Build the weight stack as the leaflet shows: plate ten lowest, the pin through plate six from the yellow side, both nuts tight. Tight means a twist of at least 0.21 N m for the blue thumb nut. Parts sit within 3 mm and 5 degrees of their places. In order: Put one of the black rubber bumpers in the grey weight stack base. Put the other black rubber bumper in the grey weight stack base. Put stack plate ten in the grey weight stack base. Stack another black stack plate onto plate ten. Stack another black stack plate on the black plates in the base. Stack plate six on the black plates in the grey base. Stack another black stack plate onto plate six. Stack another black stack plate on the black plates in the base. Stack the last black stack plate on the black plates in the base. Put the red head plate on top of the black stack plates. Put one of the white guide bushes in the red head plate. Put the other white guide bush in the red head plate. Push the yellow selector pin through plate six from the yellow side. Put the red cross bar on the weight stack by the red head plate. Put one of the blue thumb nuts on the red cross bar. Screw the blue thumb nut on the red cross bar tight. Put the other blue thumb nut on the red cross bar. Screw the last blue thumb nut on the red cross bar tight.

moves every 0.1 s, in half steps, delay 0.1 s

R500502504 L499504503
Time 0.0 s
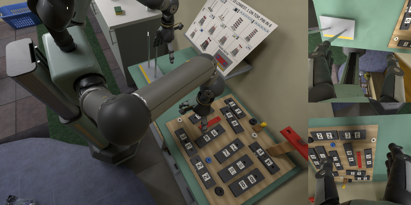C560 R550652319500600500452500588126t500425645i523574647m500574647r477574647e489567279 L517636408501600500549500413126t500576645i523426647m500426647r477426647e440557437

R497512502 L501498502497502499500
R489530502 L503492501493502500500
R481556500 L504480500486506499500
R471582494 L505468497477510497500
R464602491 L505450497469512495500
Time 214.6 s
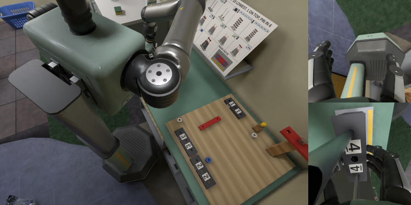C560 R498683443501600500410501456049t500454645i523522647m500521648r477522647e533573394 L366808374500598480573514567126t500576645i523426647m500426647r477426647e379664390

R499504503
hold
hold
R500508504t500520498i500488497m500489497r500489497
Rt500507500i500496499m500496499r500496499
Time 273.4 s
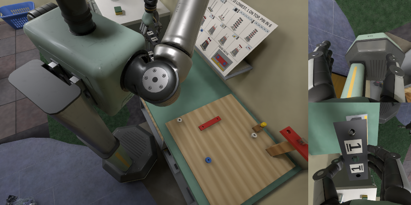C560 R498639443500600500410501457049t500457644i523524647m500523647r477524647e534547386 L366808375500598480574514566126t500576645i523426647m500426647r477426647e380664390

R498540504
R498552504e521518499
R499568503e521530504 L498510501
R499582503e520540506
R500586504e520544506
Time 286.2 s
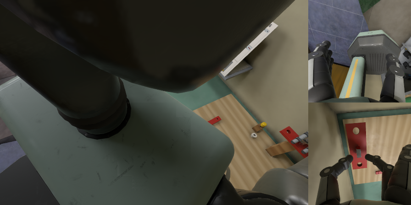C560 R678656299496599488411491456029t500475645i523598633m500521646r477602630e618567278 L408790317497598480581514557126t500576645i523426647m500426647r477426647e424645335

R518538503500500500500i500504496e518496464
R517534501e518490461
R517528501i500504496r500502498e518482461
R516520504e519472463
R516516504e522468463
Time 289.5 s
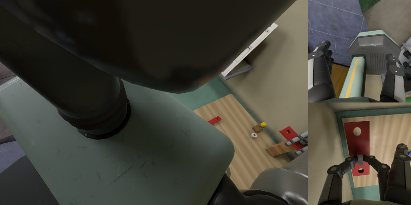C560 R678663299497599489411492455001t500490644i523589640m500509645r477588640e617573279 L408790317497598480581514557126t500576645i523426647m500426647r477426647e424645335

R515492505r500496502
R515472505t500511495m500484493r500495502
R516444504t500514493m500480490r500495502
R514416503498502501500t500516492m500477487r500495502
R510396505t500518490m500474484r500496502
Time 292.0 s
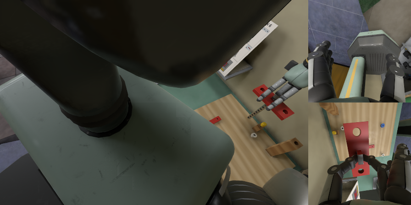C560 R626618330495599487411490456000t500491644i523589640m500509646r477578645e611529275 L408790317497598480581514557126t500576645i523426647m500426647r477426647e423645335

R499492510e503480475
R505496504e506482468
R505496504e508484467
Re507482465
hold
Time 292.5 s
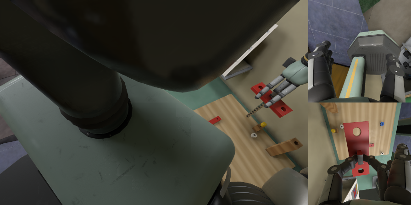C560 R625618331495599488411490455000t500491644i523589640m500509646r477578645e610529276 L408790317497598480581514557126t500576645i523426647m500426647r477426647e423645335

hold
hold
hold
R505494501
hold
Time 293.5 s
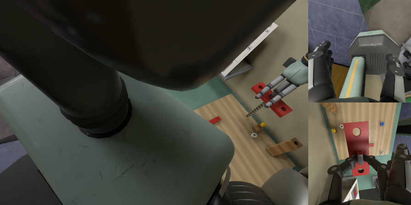C560 R625618331494599488411490456000t500491644i523589640m500509646r477578645e610529277 L408790317497598480581514557126t500576645i523426647m500426647r477426647e423645336

B501522497
B501529495
B501536494
B502543495
B503548494
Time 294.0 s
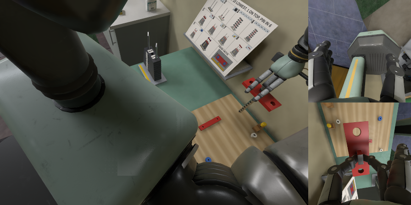C560 R613617340495599488410490457000t500491644i523589640m500509646r477578645e598529286 L396790330497598480582514556126t500576645i523426647m500426647r477426647e412645348

B503553492
B503557491
B503561490
B503565490
B503567490
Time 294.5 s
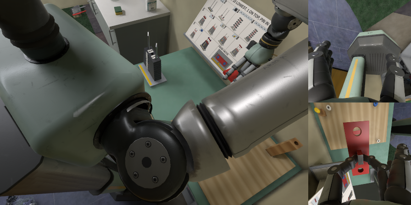C560 R594618357494599488409490460000t500491644i523589640m500509646r477578645e575529304 L376790355496598480584514553126t500576645i523426647m500426647r477426647e392645372

B503568490
B503569489
B504568490
B504568490
B504565490
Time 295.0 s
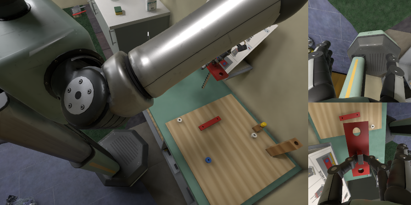C560 R570618379494599488407490464000t500491644i523589640m500509646r477578645e550530326 L353790384495598480585514550126t500576645i523426647m500426647r477426647e369645401

B503563490
B505559488
B506557489
B503553495
R496494516 B501546496
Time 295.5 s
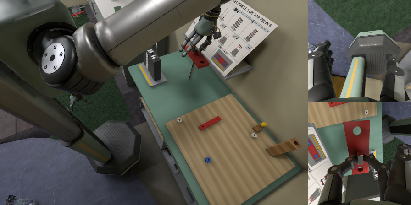C560 R551617397493599488406490467000t500491644i523589640m500509646r477578645e529528344 L334790410495598480587514547126t500576645i523426647m500426647r477426647e351645425

B501538495
L502506496 B501530495
B500525494
B499518496
L491508501 B498512499
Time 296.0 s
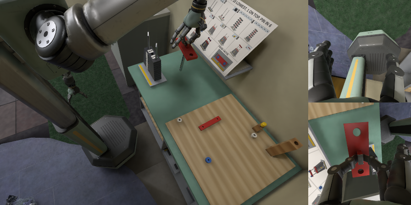C560 R542617406493599489406490469000t500491644i523589640m500509646r477578645e520527351 L325790423495598480588514545126t500576645i523426647m500426647r477426647e343645437

hold
hold
hold
hold
hold
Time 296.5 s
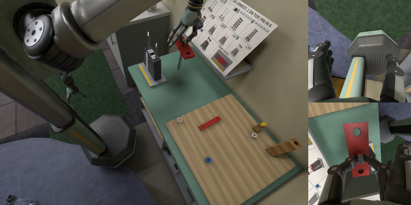C560 R542618407492599488406489469000t500491644i523589640m500509646r477578645e518529355 L325790425494598480588514545126t500576645i523426647m500426647r477426647e341645439

hold
R495490503
hold
hold
hold
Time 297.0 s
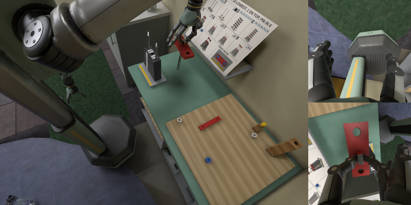C560 R541618407493599489406489469000t500491644i523589640m500509646r477578645e518529354 L324790424494598480588514545126t500576645i523426647m500426647r477426647e341645439

R487492510e499478471
R467488515500498500500e493468474
R443482525500496500500e490466476
R422480533500494500500e489468481
R409480539500492500500e487468487
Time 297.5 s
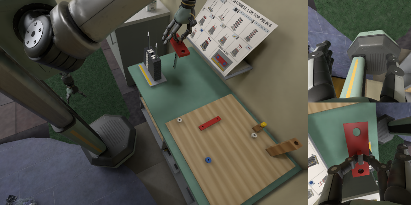C560 R530616411493599488406490466000t500491644i523589640m500509646r477578645e516525355 L324790424494598480588514545126t500576645i523426647m500426647r477426647e341645439

R406478542501494502500e478458495
R405480541499494503500e474458499
R407482540498494501500e477468504
R410486545500492500500e479478512
R413488553500492500500e477482523
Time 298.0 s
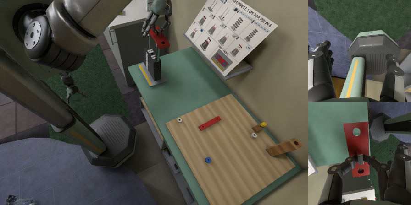C560 R504612421494599488409490460000t500491644i523589640m500509646r477578645e509519363 L324790424494598480588514545126t500576645i523426647m500426647r477426647e341645439

R417492559499494503500e473488533
R424494564499496503500e469490537
R439496558e472492531
R455496546e479490520
R474496527e490490503
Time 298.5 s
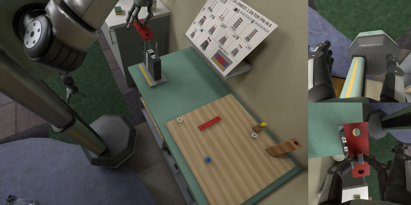C560 R486612435494599487410489457000t500491644i523589640m500509646r477578645e500520377 L324790424494598480588514545126t500576645i523426647m500426647r477426647e341645439

R489496513e499488491
Re504486484
hold
hold
hold
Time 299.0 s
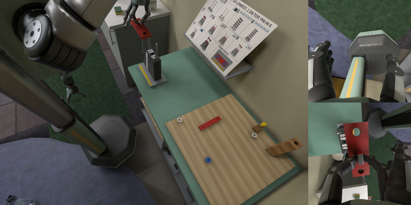C560 R484612436494599488410489457000t500491644i523589640m500509646r477578645e500520378 L324790424494598480588514545126t500576645i523426647m500426647r477426647e342645438

hold
hold
R499494505
R497494507
hold
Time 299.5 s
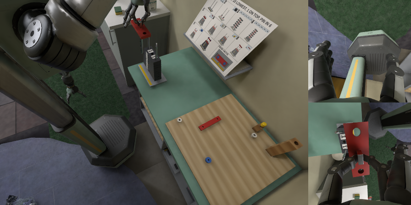C560 R484612436494599488410489457000t500491644i523589640m500509646r477578645e499520378 L324790424494598480588514545126t500576645i523426647m500426647r477426647e342645438

hold
hold
hold
R514496512
R530496519497500499500
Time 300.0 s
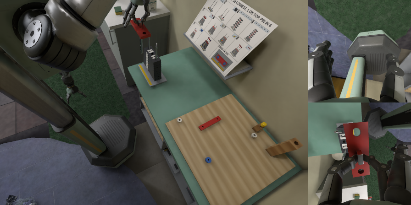C560 R485612437494599488410489457000t500491644i523589640m500509646r477578645e499521378 L324790424494598480588514545126t500576645i523426647m500426647r477426647e342645438

R549496527496500500500
R560498534496500500500
R561500536
R551502530497500499500
R532504518
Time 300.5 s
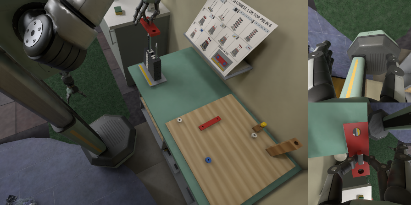C560 R499613444494599485410488457000t500491644i523589640m500509646r477578645e494524386 L324790424494598480588514545126t500576645i523426647m500426647r477426647e342645438

R512506509
R503502505
hold
hold
Rm500468479
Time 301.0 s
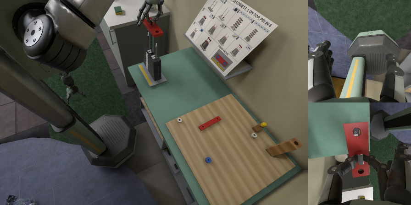C560 R501615444494599484410488457000t500491644i523589640m500509646r477578645e494525387 L324790424494598480588514545126t500576645i523426647m500426647r477426647e342645438

hold
R501500506497502499500
R500504504
hold
R500498504498500501500
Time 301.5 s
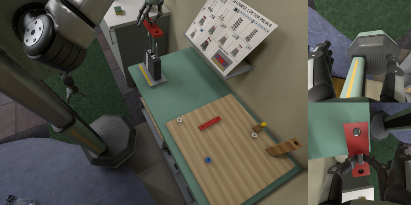C560 R501616444494598484410488458000t500491644i523589640m500509646r477578645e494526388 L324790424494598480588514545126t500576645i523426647m500426647r477426647e342645438

hold
hold
R501528506
R500568507498500501500e523520491
R501618506e531550500
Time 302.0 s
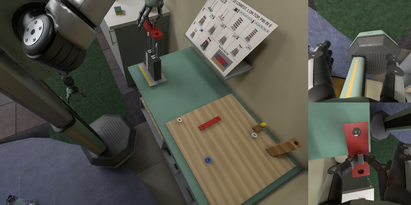C560 R500623444494598483410487458000t500491644i523589640m500509646r477578645e495531389 L324790424494598480588514545126t500576645i523426647m500426647r477426647e341645439

R502652508e534574505
R498696501t500519489m500469483e535608512
R507500512500500500500 L503506505
R508498509500500500500
hold
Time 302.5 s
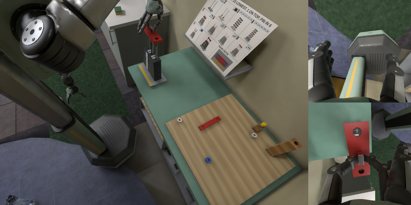C560 R502627446493598484410487458000t500492643i523589640m500509644r477578645e495534391 L324790425494598480588514545126t500576645i523426647m500426647r477426647e341645440

hold
hold
R495492496503500498500
R492488491507500496500
R494488494
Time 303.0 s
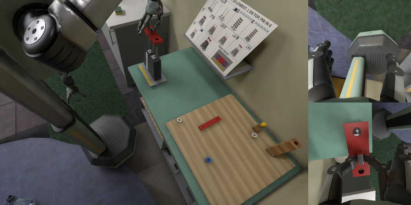C560 R501627444495599486410490458000t500491644i523589640m500508645r477578645e498532387 L324790424494598480588514545126t500576645i523426647m500426647r477426647e341645440

R497490502502500499500 L498506501
hold
hold
hold
hold
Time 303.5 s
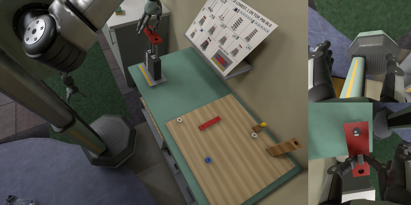C560 R500627444496599487410491458000t500491644i523589640m500508645r477578645e499531386 L324790424494598480588514545126t500576645i523426647m500426647r477426647e341645440

hold
R503496505
R503496505
hold
hold
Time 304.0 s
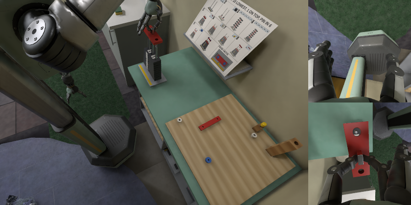C560 R501627443496599487410491458000t500491644i523589640m500508645r477578645e499531386 L324790424494598480588514545126t500576645i523426647m500426647r477426647e341645440

R500496507498500501500
R501498509
R501498509498500501500
R501496506
hold
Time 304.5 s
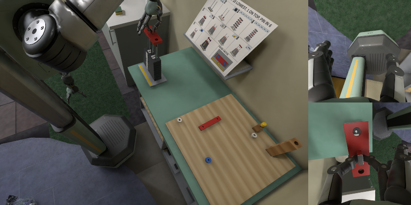C560 R500627444495599486410490458000t500491644i523589640m500508645r477578645e498532387 L324790424494598480588514545126t500576645i523426647m500426647r477426647e341645440

hold
R501504506
R501514506
hold
R501500506
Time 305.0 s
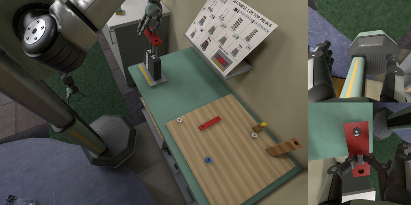C560 R501630444495599486410490458000t500491644i523589640m500508645r477578645e499533387 L324790424494598480588514545126t500576645i523426647m500426647r477426647e341645440

hold
hold
R500510504
R500524504
R500520504
hold
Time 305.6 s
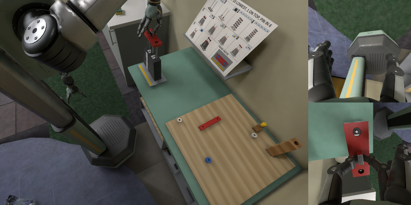C560 R501634444495599486410490458000t500491644i523589640m500508645r477578645e499536388 L324790424494598480588514545126t500576645i523426647m500426647r477426647e341645440

hold
hold
hold
hold
R501510506
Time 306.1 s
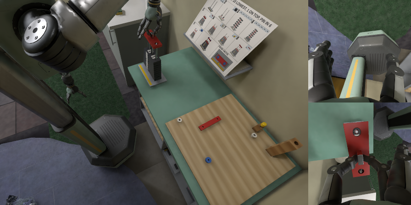C560 R500634444495599486410490458000t500491644i523589640m500508645r477578645e500536388 L324790424494598480588514545126t500576645i523426647m500426647r477426647e341645440

R501524506
R500520504
L499506503
hold
hold
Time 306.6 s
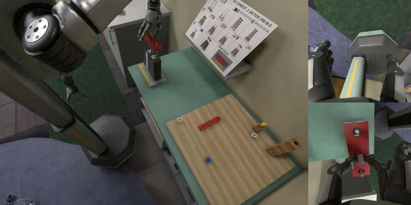C560 R501638444495599486410490458000t500491644i523589640m500508645r477578645e500538388 L324789424494598480588514545126t500576645i523426647m500426647r477426647e341645440

hold
hold
R501510506
R501524506
R500520504
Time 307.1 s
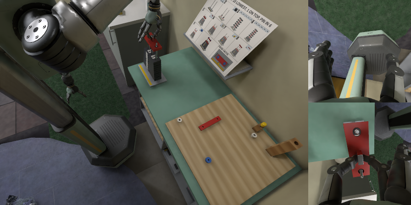C560 R501641444495599486410490458000t500491644i523589640m500508645r477578645e500540389 L324789424494598480588514545126t500576645i523426647m500426647r477426647e341645440

hold
hold
hold
hold
R501510506
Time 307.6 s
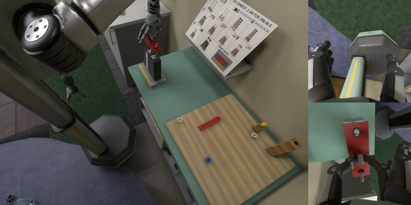C560 R501642444495599486410490458000t500491644i523589640m500508645r477578645e501541389 L324789424494598480588514545126t500576645i523426647m500426647r477426647e341645440

R501524506
R500520504
hold
hold
hold
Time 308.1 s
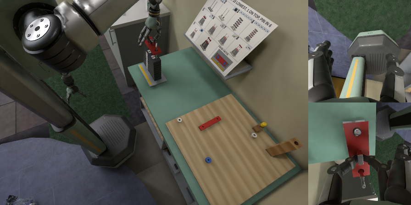C560 R501646444495599486410490458000t500491644i523589640m500508645r477578645e501543390 L324789424494598480588514545126t500576645i523426647m500426647r477426647e341645440

Rm500469481
R501498506
R501512506
R501524506
R500518504
hold
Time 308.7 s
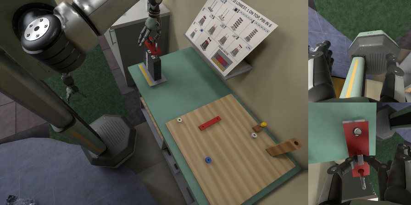C560 R500647444495599487410490458000t500491644i523589640m500508645r477578645e501545390 L324789424495598481588514545126t500576645i523426647m500426647r477426647e341645439

hold
hold
R505514501497500502500
R507510500
hold
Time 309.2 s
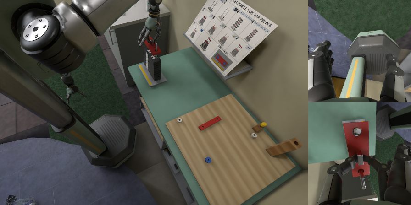C560 R501647444494599486410489458000t500491644i523589640m500508645r477578645e500545391 L324790424494598480588514545126t500576645i523426647m500426647r477426647e341645440

hold
hold
R498510504497498499500
R497508502
R498508504
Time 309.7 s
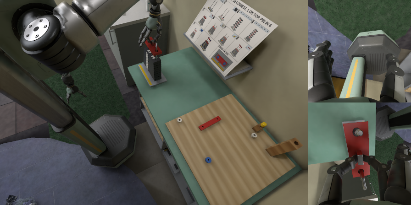C560 R501647444494599485410488457000t500491644i523589640m500508645r477578645e500545391 L324790424495598480588514545126t500576645i523426647m500426647r477426647e341645440

R499508503499500498500
hold
hold
R503506505497500502500
R504506507497502502500
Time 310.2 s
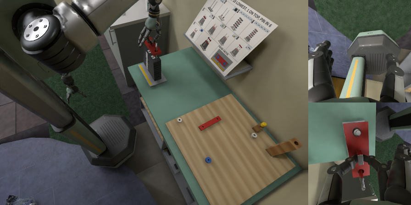C560 R501647444495599485410489457000t500491644i523589640m500508645r477578645e500545391 L324789424495598480588514545126t500576645i523426647m500426647r477426647e341645440

R502506508
R500506504498500501500
hold
hold
R503504505498500501500
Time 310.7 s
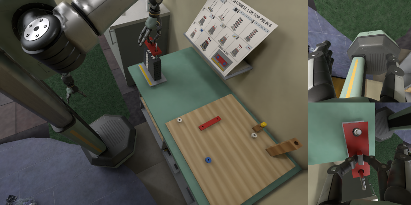C560 R501647444494599484410488458000t500491643i523589640m500508645r477578645e500545391 L324790424495598480588514545126t500576645i523426647m500426647r477426647e341645440

R504504507497500502500
hold
hold
hold
R502502503
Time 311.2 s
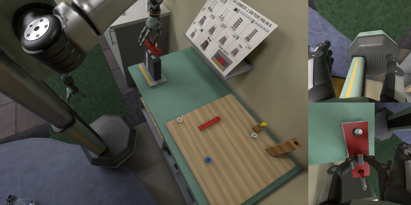C560 R501647444494598483410487458000t500491643i523589640m500508645r477578645e499545392 L324790424494598480588514545126t500576645i523426647m500426647r477426647e341645440

R500502504497502499500
R501502506
hold
hold
hold
